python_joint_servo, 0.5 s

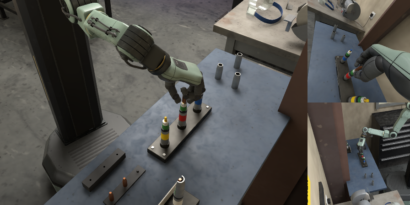R joints 3 17 87 38 -87 -64, 612 106 153, 2 7 -100, 43 90 7, 14, tips 20 40 149, 31 73 150, 8 73 150, -13 49 80. Torso joints 844. Base. Camera 1077 -351 767, -57 43 -70, 60 80 0
arm.servo_j([0.058, 0.292, 1.517, 0.656, -1.519, -1.115])
arm.gripper.move(0.014)
arm.move_thumb(0.020, 0.040, 0.149)
arm.move_index(0.031, 0.073, 0.150)
arm.move_middle(0.008, 0.073, 0.150)
arm.move_ring(-0.013, 0.049, 0.080)
torso.move(0.844)
base.move(0.000, 0.000, 0.000)

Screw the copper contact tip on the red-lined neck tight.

arm.servo_j([0.025, 0.582, 1.061, 0.678, -1.872, -1.876])
arm.move_middle(0.008, 0.074, 0.150)
base.move(0.000, 0.000, 0.001)
